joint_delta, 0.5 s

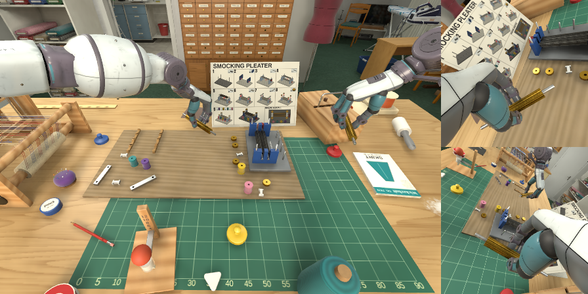R joints 111 66 -87 83 121 -73 -62, 729 -418 216, 0 0 -100, 26 97 0, 16, tips 22 41 153, 34 77 154, 9 77 154. L joints 121 31 -112 79 97 -45 3, 866 90 125, -5 13 -99, -72 68 13, 16, tips 21 -40 153, 34 -76 154, 8 -77 154. Torso joints 491. Base. Head 0 41. Camera 195 0 584, 75 0 -66, 0 -100 0

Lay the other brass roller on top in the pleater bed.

R500501500502500500501485t503526490i498486495m499488494 L468387564421588414288485t503473489i498513496m499513494 B500500500 E500501
